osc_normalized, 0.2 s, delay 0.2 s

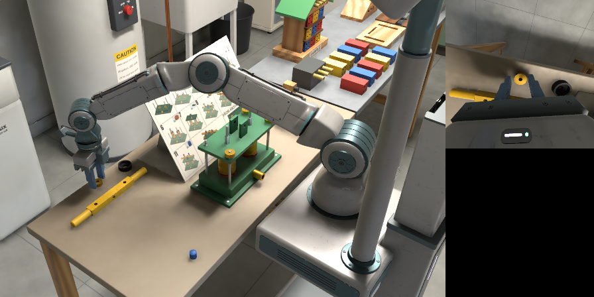R 659 317 23, 0 0 -100, 34 -94 0, 36. Base. Camera -292 920 965, 49 -62 -61, -78 -63 0

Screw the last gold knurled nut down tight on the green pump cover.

[-0.001, 0.002, 0.000, 0.000, 0.000, 0.000, 0.34, 0.000, 0.000, 0.000]
